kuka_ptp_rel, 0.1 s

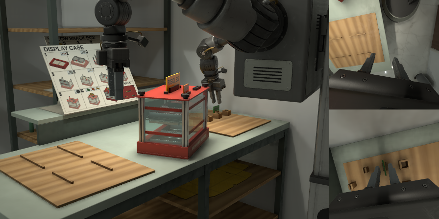R joints 91 48 -128 52 -67 4 19, 534 -660 71, -7 -33 -94, -98 18 1, 23. L joints 128 49 -119 133 -74 18 -136, 401 319 275, 0 0 -100, -80 59 0, 49. Torso joints 807. Base. Camera -217 1101 454, 50 -84 -22, -86 -51 0

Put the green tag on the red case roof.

R: PTP_REL {A1 -1.03, A2 -0.44, A3 0.07, A4 -1.03, A5 0.70, A6 0.30, A7 -0.15}
